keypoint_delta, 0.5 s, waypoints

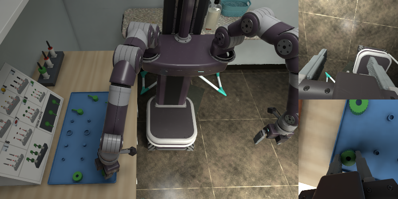R -167 803 229, -23 97 -12, -48 0 88, 33. L 557 855 385, 0 100 0, -100 0 1, 94. Base. Camera 1633, 0 81 59, 100 -1 0

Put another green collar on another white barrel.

R497485505498501505503501494 L500500500500500500500500500 B500500500
